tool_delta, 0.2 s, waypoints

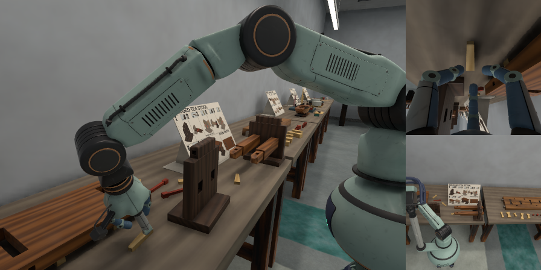R -142 350 491, 13 89 44, -68 -25 69, 39, tips 0 -28 147, 23 13 146, -24 14 146. Base. Camera 399, 1 25 97, 100 -4 0

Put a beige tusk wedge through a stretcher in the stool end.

R494539479491513499501t500500499i501500500m499500500 B500500500
